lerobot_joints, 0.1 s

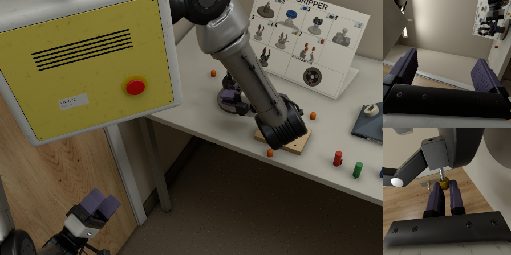R joints -22 22 12 72 126 -62 -31, 304 -376 101, 73 66 -18, -13 -12 -98, 13. L joints -56 1 -4 92 123 -91 105, -29 69 208, 38 -85 37, 37 -23 -90, 94. Torso joints 602. Base. Camera -683 -27 1100, 66 -15 -73, -31 -95 -9
{"right_j1.pos": -21.6, "right_j2.pos": 22.2, "right_j3.pos": 12.3, "right_j4.pos": 72.0, "right_j5.pos": 125.7, "right_j6.pos": -62.3, "right_j7.pos": -31.3, "right_grip.pos": 13, "left_j1.pos": -56.5, "left_j2.pos": 1.0, "left_j3.pos": -4.2, "left_j4.pos": 91.6, "left_j5.pos": 122.8, "left_j6.pos": -91.3, "left_j7.pos": 105.3, "left_grip.pos": 100, "t1.pos": 602.4, "forward.pos": 0.0, "left.pos": 0.0, "turn_left.pos": 0.0}

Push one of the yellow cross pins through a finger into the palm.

{"right_j1.pos": -21.1, "right_j2.pos": 22.6, "right_j3.pos": 12.4, "right_j4.pos": 71.4, "right_j5.pos": 125.8, "right_j6.pos": -62.4, "right_j7.pos": -31.0, "right_grip.pos": 0, "left_j1.pos": -56.5, "left_j2.pos": 1.0, "left_j3.pos": -4.2, "left_j4.pos": 91.6, "left_j5.pos": 122.8, "left_j6.pos": -91.3, "left_j7.pos": 105.3, "left_grip.pos": 100, "t1.pos": 602.3, "forward.pos": 0.0, "left.pos": 0.1, "turn_left.pos": 0.0}
